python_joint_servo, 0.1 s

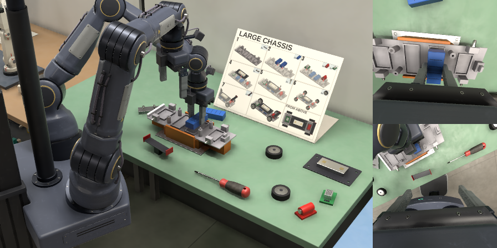R joints -39 17 -3 94 -15 82 40, 373 -57 290, 0 0 -100, 0 -100 0, 110. L joints -23 49 1 84 -22 58 59, 504 25 85, 0 0 -100, 37 -93 -1, 33. Torso joints 529. Base. Camera -327 -1349 1101, 42 73 -54, 86 -51 -1
right.servo_j([-0.687, 0.289, -0.053, 1.634, -0.267, 1.437, 0.700])
right.gripper.move(0.110)
left.servo_j([-0.405, 0.848, 0.009, 1.463, -0.389, 1.016, 1.024])
left.gripper.move(0.033)
torso.move(0.529)
base.move(0.000, 0.000, 0.000)

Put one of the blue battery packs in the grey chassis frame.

right.servo_j([-0.687, 0.289, -0.053, 1.635, -0.267, 1.436, 0.701])
left.servo_j([-0.407, 0.858, 0.005, 1.478, -0.392, 0.988, 1.035])
left.gripper.move(0.000)
